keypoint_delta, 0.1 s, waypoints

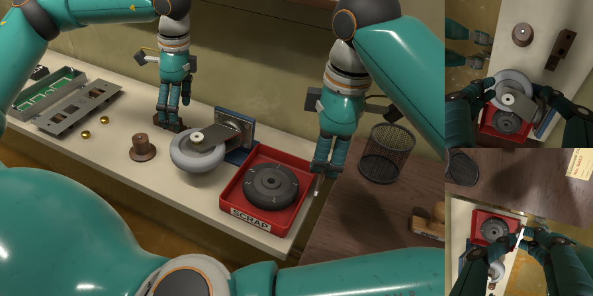R 162 401 393, 0 100 1, -20 1 -98, 2, tips 0 -11 145, 12 12 146, -12 4 145. L -90 472 615, -1 100 -5, 25 5 97, 77, tips 0 48 145, 12 -47 147, -12 -47 147. Base. Camera 624, 1 69 73, 100 -1 0

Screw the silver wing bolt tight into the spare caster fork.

R463504530497500496503500504t500515493i500487494m500489495 L469491528502500505500500496t500501500i500498500m500498500 B501500500
